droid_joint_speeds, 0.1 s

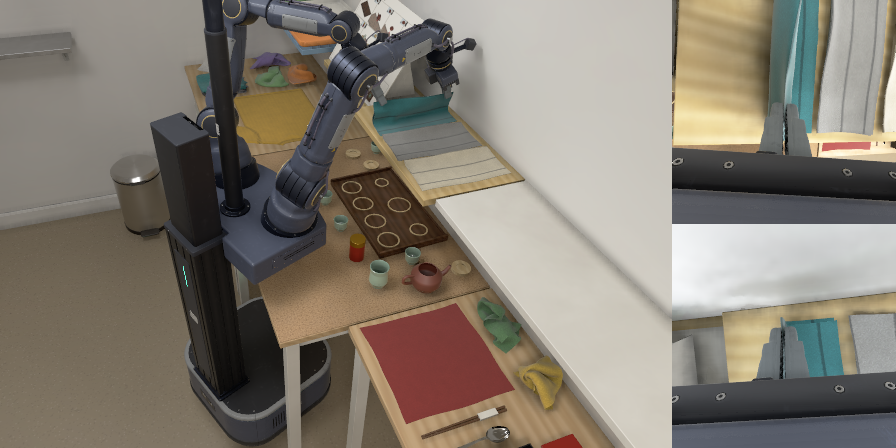R joints -17 14 -13 77 -18 63 29, 555 -263 1271, 47 2 -88, -36 -91 -22, 2. L joints -44 27 18 82 -22 58 48, 372 -178 1271, 28 -44 -85, -35 -87 34, 2. Torso joints 594. Base. Camera -660 -1100 1993, 52 55 -65, 74 -67 3

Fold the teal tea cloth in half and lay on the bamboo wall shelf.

[-0.03, 0.07, 0.01, 0.12, -0.03, -0.19, 0.12, 1.00, 0.09, -0.05, -0.03, 0.18, -0.02, -0.12, -0.06, 1.00, 0.000, 0.000, 0.000, 0.00]
